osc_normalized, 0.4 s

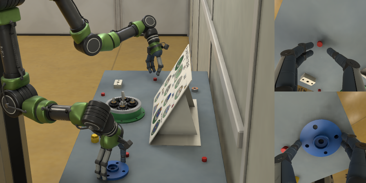R 439 -306 19, 0 0 -100, -43 -90 0, 100, tips 0 -57 146, 12 60 148, -12 60 148. L 475 531 51, 0 0 -100, 64 -76 0, 34, tips 0 26 145, 12 -25 147, -12 -25 147. Base. Camera 748 -1570 852, -16 91 -39, 99 16 -2

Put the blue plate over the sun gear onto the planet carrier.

[0.004, 0.004, 0.026, 0.000, 0.000, 0.000, -0.36, 0.000, 0.000, 0.000, 0.000, 0.000, 0.000, 0.000, 0.000, 0.000, 0.000, 0.000, 0.000, 0.000, 0.000, 0.000, 0.47, 0.000, 0.000, 0.000, 0.000, 0.000, 0.000, 0.000, 0.000, 0.000, 0.000, 0.000, 0.000]
